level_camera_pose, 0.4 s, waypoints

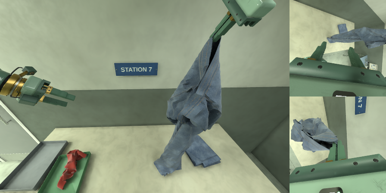R 246 -2 396, -12 78 62, -14 -63 76, 3. L -317 221 326, 59 69 42, 80 -56 -21, 65. Base. Head -3 31. Camera 1819, 0 52 85, 100 0 0
R561500349488578562486437576003 L421555332559569542580444479065 B500500500 E500500

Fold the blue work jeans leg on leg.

R567498348488577563468437571005 L405560329549574546583444503065 E505500
